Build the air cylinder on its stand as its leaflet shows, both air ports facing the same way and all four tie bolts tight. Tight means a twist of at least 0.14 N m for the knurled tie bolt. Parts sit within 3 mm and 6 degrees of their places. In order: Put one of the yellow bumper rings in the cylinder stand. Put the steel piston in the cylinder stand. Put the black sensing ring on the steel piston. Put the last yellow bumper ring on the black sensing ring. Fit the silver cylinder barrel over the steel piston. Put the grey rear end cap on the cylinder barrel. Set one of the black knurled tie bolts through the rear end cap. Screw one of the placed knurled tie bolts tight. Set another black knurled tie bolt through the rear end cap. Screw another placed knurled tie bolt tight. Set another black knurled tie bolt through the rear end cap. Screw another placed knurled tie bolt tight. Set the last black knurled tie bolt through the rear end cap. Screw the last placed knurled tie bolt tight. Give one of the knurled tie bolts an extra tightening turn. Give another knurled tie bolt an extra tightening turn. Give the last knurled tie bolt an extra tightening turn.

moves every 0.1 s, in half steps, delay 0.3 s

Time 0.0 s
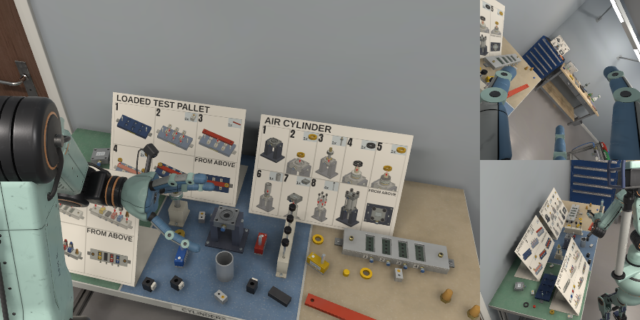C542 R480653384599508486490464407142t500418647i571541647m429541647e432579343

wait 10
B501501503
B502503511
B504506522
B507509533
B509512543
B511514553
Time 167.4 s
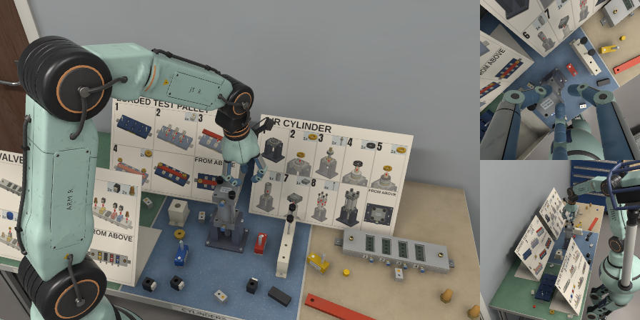C542 R505685436515598510516508402029t500477647i519511647m480512646e437581380

R539528483499468485500
R539526483498468484500
R539528483498468484500
R536530484498468484500
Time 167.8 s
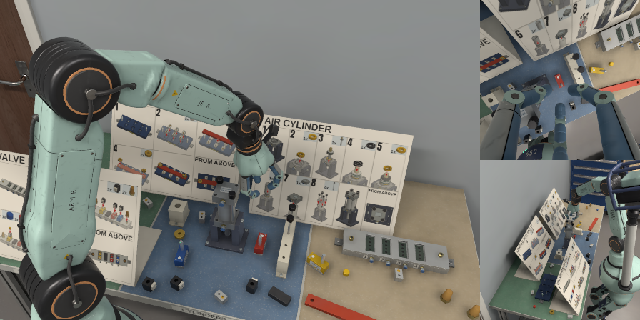C542 R514690432522596515542504409029t500477647i519512647m480512646e441582380

R534532485496468483500
R530532488496470483500
R520528493497476486500
R511520494497484490500
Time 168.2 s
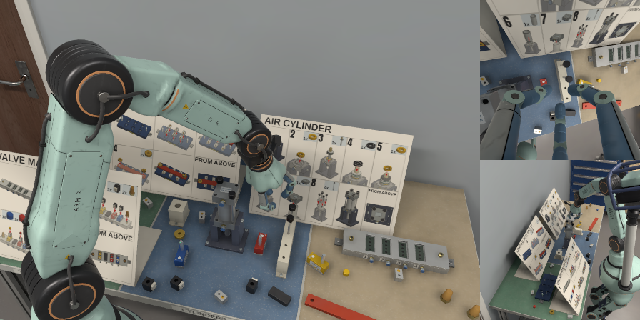C542 R523696429529594520563497422029t500477647i520512647m480512646e445584381

R506510496
R501504498501498498500
hold
hold
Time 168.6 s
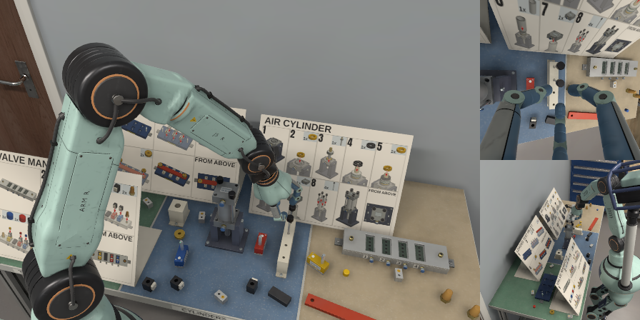C542 R528702427535591523575488435029t500477647i520512647m480512646e450585382

R509502505495498509500
R516508508487498517500
R522514510483496523500
R522518510480496529500
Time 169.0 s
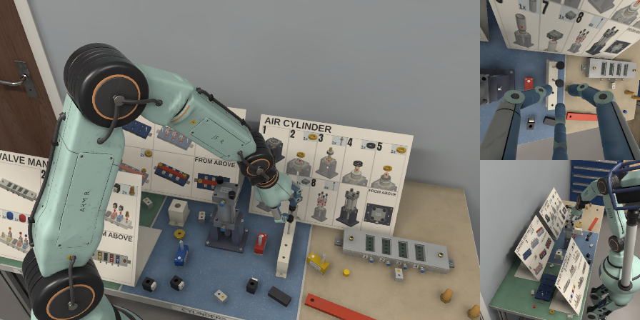C542 R528702427535591523575487436029t500477647i520512647m480512646e450586382

R519524507480496531500
R515528506480494529500
R509528505484496524500
R505528504490498515500
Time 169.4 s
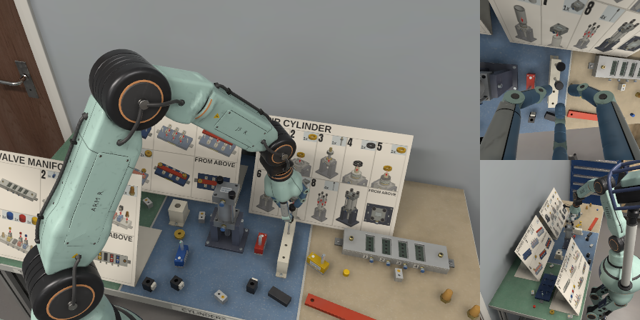C542 R531705428519597513579493439029t500477647i520512647m480512646e459591387

R501530503495498509500
R500528500
R500516500
R500506500
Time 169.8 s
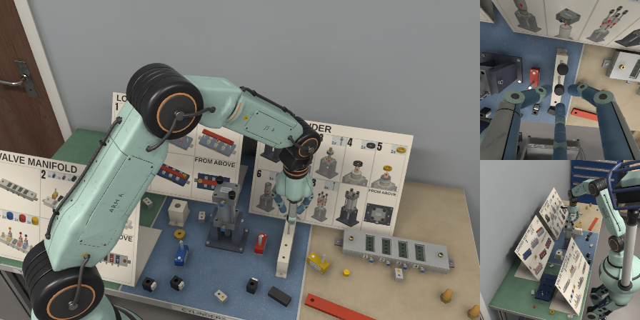C542 R533711429501600501581500442029t500477647i520512647m480512646e469600393

hold
Rt500506500i496497500m504498500
hold
Rt500506500i495497500m504497500
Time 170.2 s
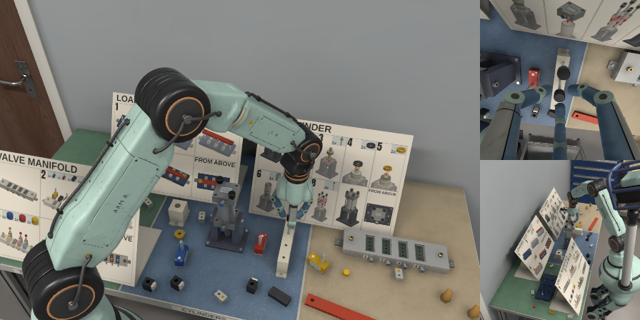C542 R533715429500600500582500442029t500477647i520512647m480512646e471603394

Rt500506500i495497500m504497500
Rt500505500i495497500m504497500
Rt500506500i495497500m504498500
Rt500502499i497499499m501499500
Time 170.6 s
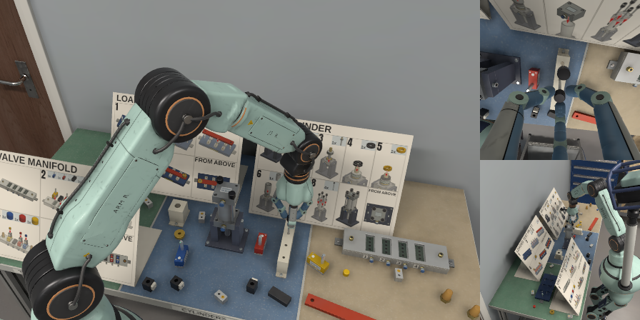C542 R533715429500600500582500442020t500483647i516509647m484510646e471603394

Rt500506497i493496496m506496497
Rt500510494i488492492m511493493
Rt500512494i485491491m514492492
R500496500
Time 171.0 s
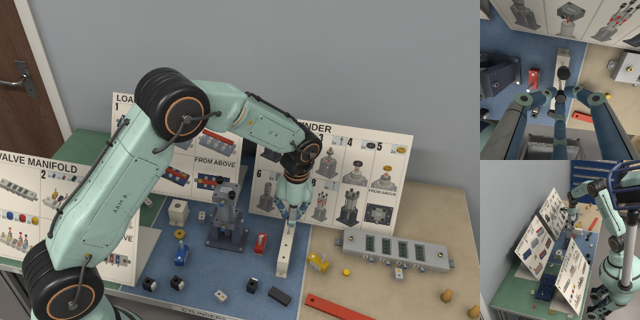C542 R533715429500600500582500442015t500486648i514508648m486508647e471603394

R500478500i486492492
R500458500
R498444499
R498436499
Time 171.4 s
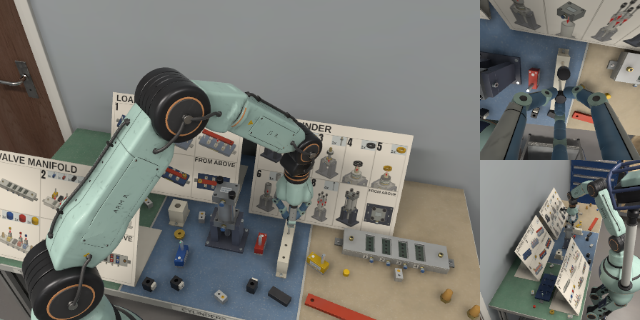C542 R533715429500600500582500442013t500487647i512507647m486508646e471603394

R496434500500494500500
R488436504500488500500
R470434510500480500500
R456432515497470501500
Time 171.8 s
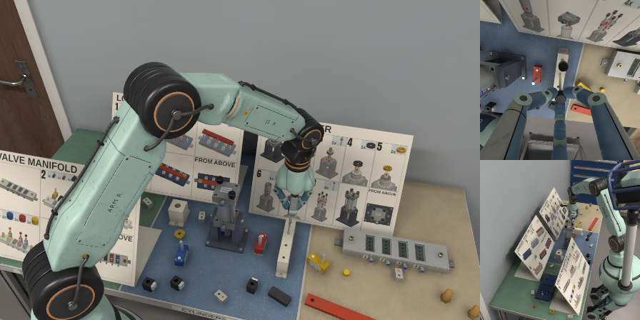C542 R533704429500600500582500442013t500487647i512508647m486508646e467598392

R446432518497466501500
R443434519500466500500
R442438518502466501500
R439438519499466502500
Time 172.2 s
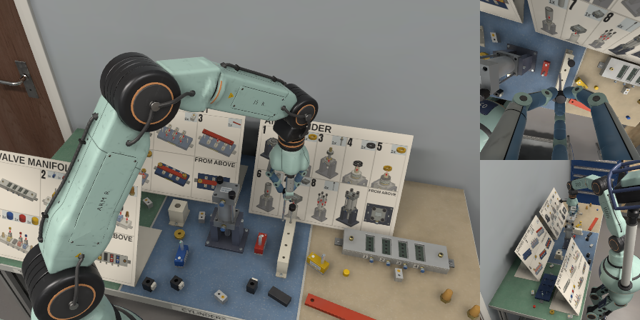C542 R527689431500600500590500456013t500487647i512508647m486508646e459592389

R438440521499468502500i487491492
R436442521499468502500
R439450519499468502500
R443462519499472502500
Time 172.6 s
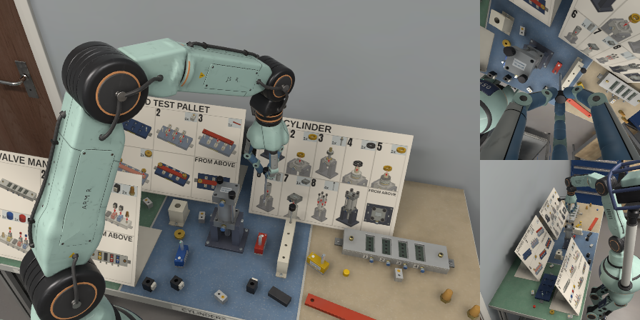C542 R514675435501600500598499480013t500487647i512508647m486508646e448586385

R461486513499482502500
R480506507502484501500
R494510504501456503500
R500504500499426502500
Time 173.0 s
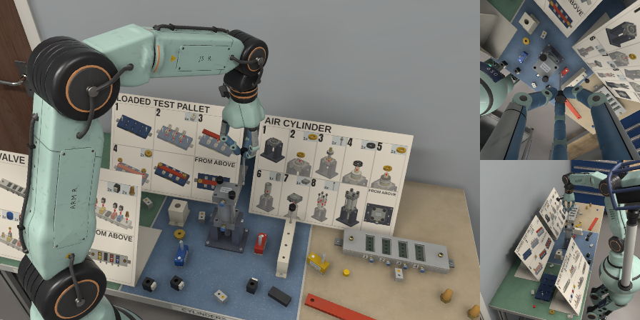C542 R500664439501600500600500504013t500487647i512507647m487508646e439582381

R500500500500414500500
R500500500502410501500
R500500500501408503500
R501500498499408502500
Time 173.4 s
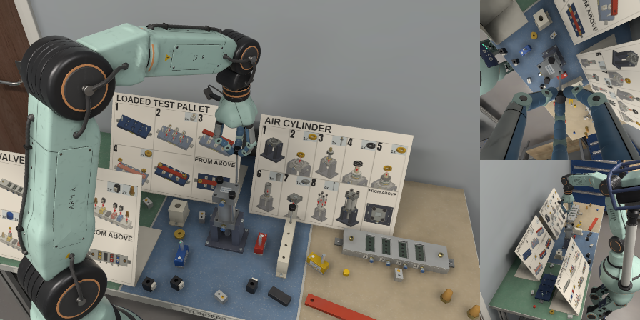C542 R498665440500600500593500536013t500487647i512507647m487508646e438582381

R500500500500408500500
R500500500500408500500
R500500500500408500500
R500500500500414500500
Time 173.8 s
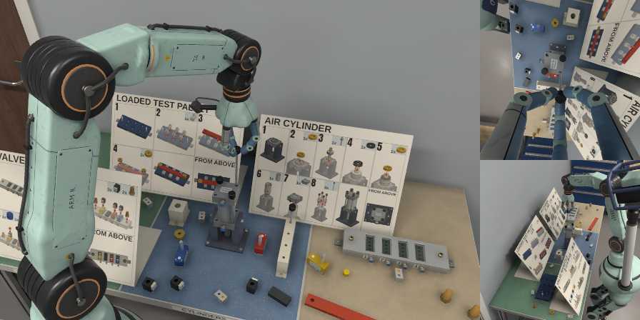C542 R498665440499600500549500587013t500487647i512507647m487508646e438582381

R500500500500448500500
R500500500500482500500
hold
hold
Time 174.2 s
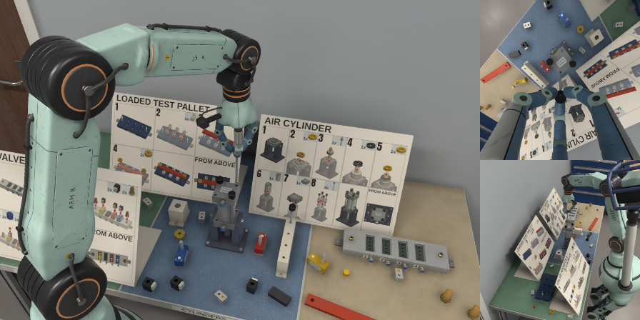C542 R498665440500600500482500598013t500487647i512507647m487508646e438582381

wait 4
R500502500
Rm514493492
R500500500
hold
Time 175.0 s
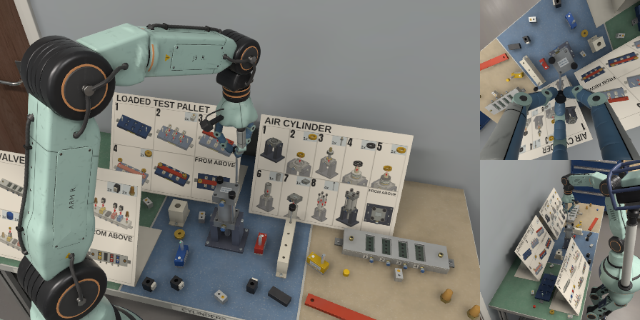C542 R498665440500600500474500597013t500487647i512507647m487508646e438582381

R500500500
R500504500502500501500
R500508500
R500508500
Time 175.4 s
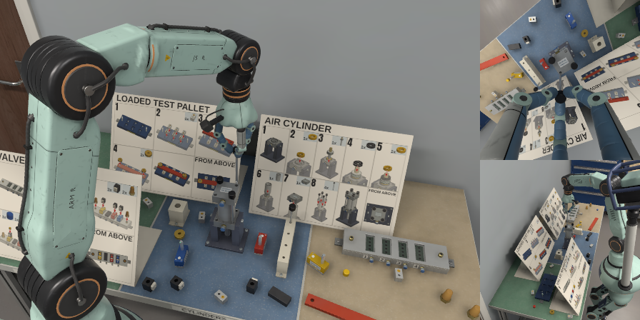C542 R498665440500600500474500597012t500487647i513507647m487508646e438582381

R500508500
R500508500
R500506500
hold
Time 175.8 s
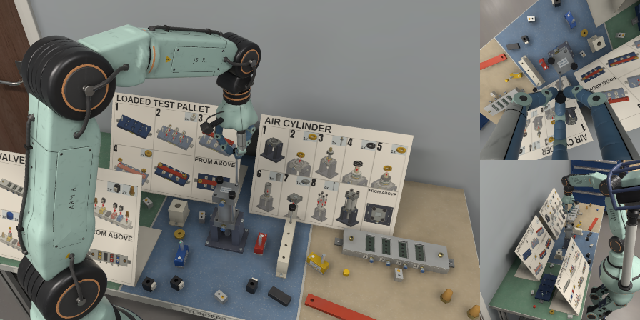C542 R498667440500600500474499597012t500487647i513507647m487508646e438582381

hold
hold
R500520500
R500542500
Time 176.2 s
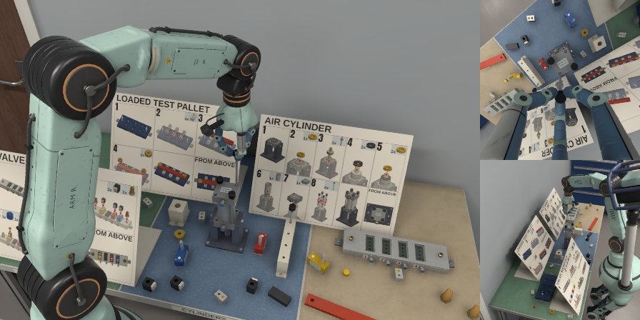C542 R498668440500600501474499597012t500487647i513507647m487508646e438582381

R500558500
R500566500
R500566500
R500560500
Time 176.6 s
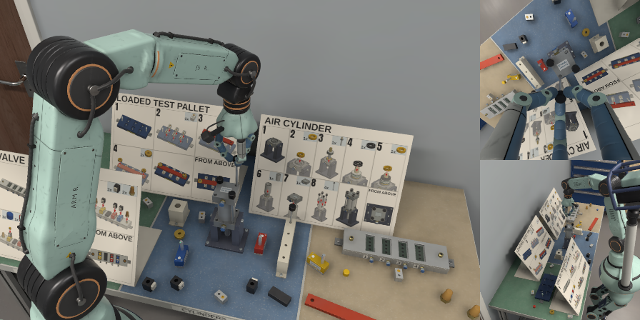C542 R498674440500600500474500597012t500487647i513507647m487508646e439582383

R498544499
R500526500
R500512500
hold
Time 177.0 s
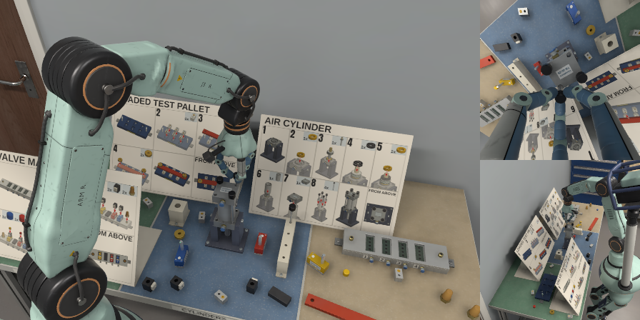C542 R498688440499600500474500597012t500487647i513507647m487508646e442584386

hold
R500500500
R500502500
R500506500
R500508500
R501506503m512492493
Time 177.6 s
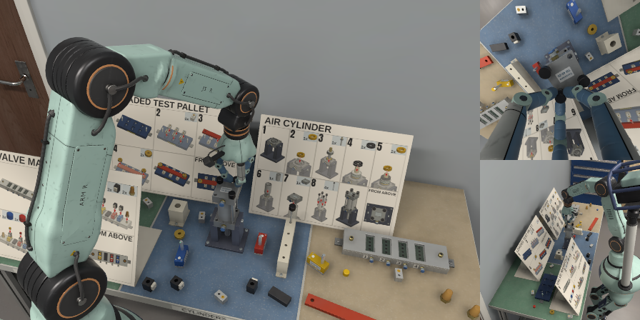C542 R498691440500600500474500597012t500487647i513507647m487508646e443585387

R500500500
hold
R501500503
hold
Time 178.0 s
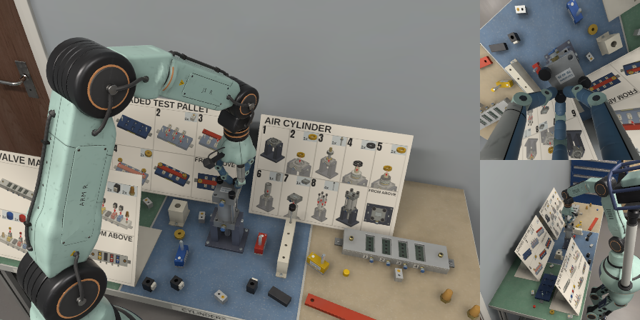C542 R498692440500600500474499597012t500487647i513507647m488508646e444585387

hold
hold
R501500503500544500500
R499500502500588500500
R499500502500604500500i485493492m510492494
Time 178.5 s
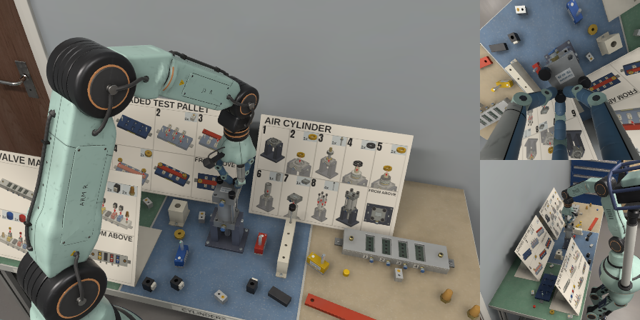C542 R498692440500600500474500597012t500486647i513506647m488508646e444585387

R499500502500604500500
R499500502498604499500
R501500503498604499500
R501500503500604500500
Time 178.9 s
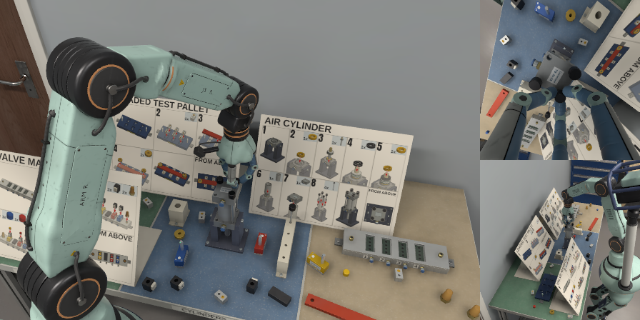C542 R497692440500600501535500594012t500486647i513506647m488508646e444585387

R502500501501604498500
R502500501498604499500
R502500501500604500500
R502500501501604498500t500512494i486494492m510491493
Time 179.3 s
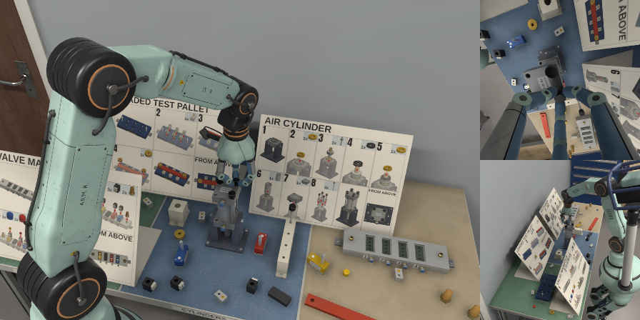C542 R497692440500600500591500541012t500486647i513506647m487508646e444585388

R500500500501604498500
R500500500500604500500
R500500500498604499500
R500500500498604499500
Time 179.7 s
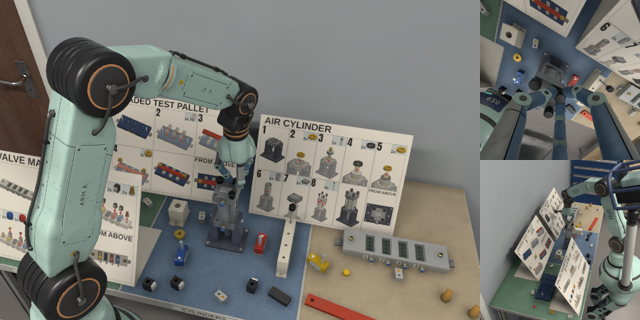C542 R497692440500600500593500464013t500486647i513506647m487507646e444585388

R501500498500604500500
R501500498500602500500
R500500500498602499500
R500500500498604499500
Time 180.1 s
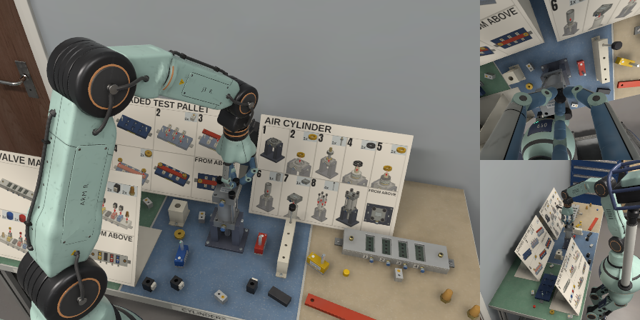C542 R497692440500600500540500408013t500487647i512507646m487507646e444585388

R500500500500598500500t500509496i490494495m508493496
R498500499500558500500t500503499i497498499m503498499
R498500499500508500500t500499500i501500500m499500500
R500500500500454500500t500497500i502502500m497501500
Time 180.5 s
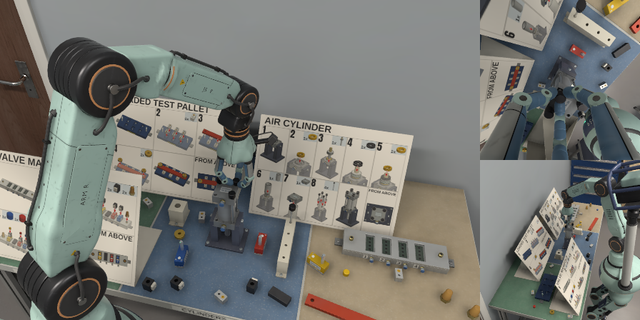C542 R498692440500600500464500407013t500487647i512507646m487507646e444585388

R500502500500412500500t500496499i503502499m496502499
R500502500500394500500m497502500
R500500500500394500500t500497500i502501500m499501500
R500498500500394500500m501500501
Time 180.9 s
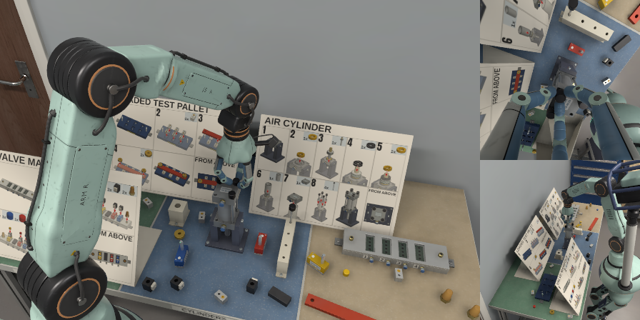C542 R498692440500600500472500404017t500484647i514508647m485508646e444585388

R500498500502394501500
R500500500502394501500m501500501
R500500500500394500500
R500500500499392502500
